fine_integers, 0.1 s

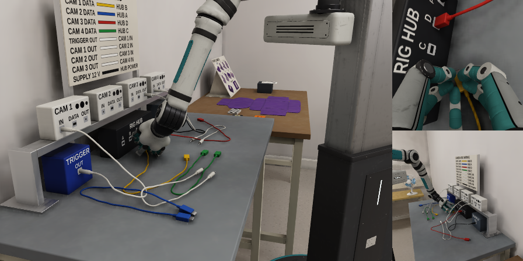R 312 569 27, 81 3 -59, -58 23 -78, 17, tips 0 -18 144, 14 -5 143, 11 8 142, -14 11 144, -14 -5 142. Base. Camera -718 922 401, 85 -45 -29, -47 -88 0
31175,56926,2715,-14397,17822,-6958,1709,0,-1764,14396,1364,-530,14304,1147,836,14203,-1372,1133,14359,-1371,-472,14243,0,0,0

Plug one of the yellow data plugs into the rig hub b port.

28811,55961,2509,-14946,17802,-7642,1267,0,-1748,14397,1109,-347,14217,773,1073,14243,-773,1026,14219,-1171,-372,14243,-12,-10,3
